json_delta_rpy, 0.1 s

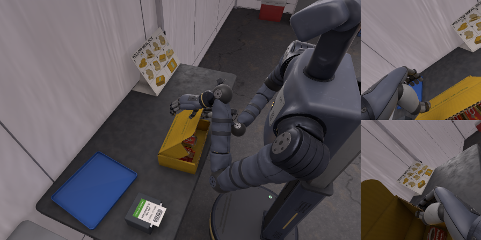R 441 -195 901, 96 26 -8, 26 -97 -3, 0, tips 15 38 125, 21 53 126, 4 53 126, -13 53 121, -27 49 109. L 462 -27 1052, 29 1 -96, -96 -3 -29, 56, tips 15 -11 124, 21 -82 125, 4 -82 125, -13 -83 121, -27 -85 109. Base. Camera 219 621 1759, 25 -63 -73, -94 -34 -3

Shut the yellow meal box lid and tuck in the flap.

{"left": {"position": {"x": -3.2, "y": -4.7, "z": 1.8}}}
